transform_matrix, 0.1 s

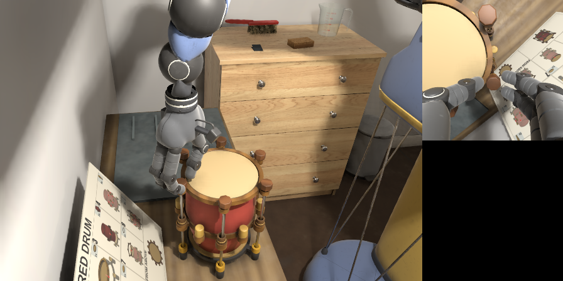R 817 110 278, 1 0 -100, 76 65 1, 29, tips 0 -26 176, 15 24 177, -15 26 178. Base. Camera 889 672 782, -19 -79 -58, -98 21 3
matrix: -0.646 0.763 0.011 0.817 0.763 0.646 0.004 0.110 -0.004 0.011 -1.000 0.278; gripper: 0.029; thumb: 0.000 -0.026 0.176; index: 0.015 0.024 0.177; middle: -0.015 0.026 0.178
base: 0.000 0.000 0.000

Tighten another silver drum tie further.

matrix: -0.785 0.619 0.009 0.810 0.619 0.785 0.007 0.100 -0.003 0.011 -1.000 0.301; gripper: 0.032; thumb: 0.000 -0.027 0.177; index: 0.015 0.026 0.178
